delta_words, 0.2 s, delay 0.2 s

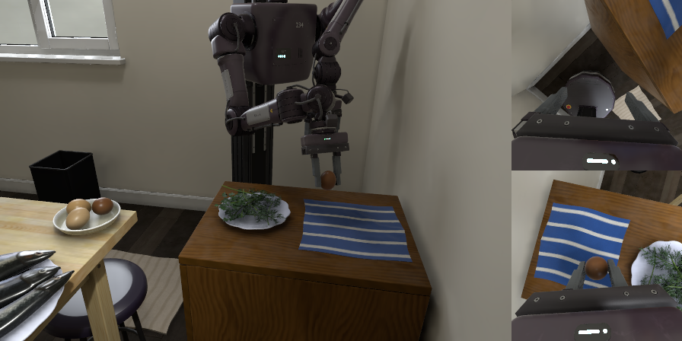R 184 393 815, 9 92 -39, -99 3 -16, 40. L 219 377 1119, 0 100 0, -83 0 -56, 110. Camera 1192, 0 41 91, 100 0 0

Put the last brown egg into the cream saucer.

R left 94 up 20 near 35 tipnear 5 cw 16 tipright 2 close 3 L left 1 tipaway 0
